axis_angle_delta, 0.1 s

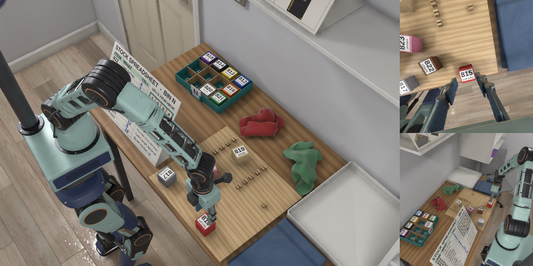R 252 -417 919, 1 1 -100, 9 -100 0, 52. Base. Camera -92 -991 2251, 31 51 -80, 83 -56 -4

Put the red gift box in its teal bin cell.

position: -0.1 -0.1 -1.2; rotation: -0.93 0.37 -0.04 0.4
base: 0.0 0.0 0.0
